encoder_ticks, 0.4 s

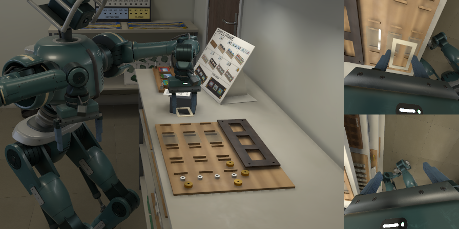R joints 116 72 -98 131 -73 97 -95, 320 -273 939, 0 0 -100, -44 -90 0, 110. L joints 97 37 -84 104 -83 98 16, 444 134 933, 3 0 -100, -78 -63 -2, 56. Torso joints 281. Base. Camera 1120 -1107 1513, -46 80 -39, 86 51 3
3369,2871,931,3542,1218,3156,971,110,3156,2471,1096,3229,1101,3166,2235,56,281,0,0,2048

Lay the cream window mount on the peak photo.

3371,2870,932,3542,1219,3158,972,110,3166,2697,1102,3392,1122,3177,2173,47,280,0,0,2048
